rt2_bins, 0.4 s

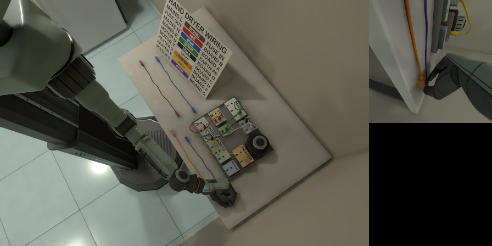R 517 -390 898, 41 -75 -53, 88 48 0, 9, tips 20 36 149, 21 76 150, 8 52 89, -13 48 80. Base. Camera 416 -348 2045, -5 28 -96, 99 -9 -8

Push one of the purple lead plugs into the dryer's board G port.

0 128 129 125 128 128 128 255 128 133 128 129 123 128 128 128 128 128 128 128 128 128 128
